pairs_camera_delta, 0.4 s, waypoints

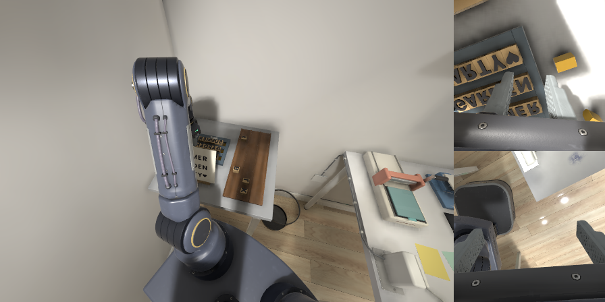R 530 200 159, 0 62 79, 81 46 -36, 110. L -172 -48 809, 1 62 78, -78 -49 39, 37. Base. Head 36 52. Camera 1483, 0 -62 -79

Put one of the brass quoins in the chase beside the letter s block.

L: position x=-29 y=-9 z=+11 rotation rx=+0.2 ry=-10.8 rz=-13.3 | base forward=+0 left=+0 turn_left=+0.0 | head pan=-0.1 tilt=+0.0
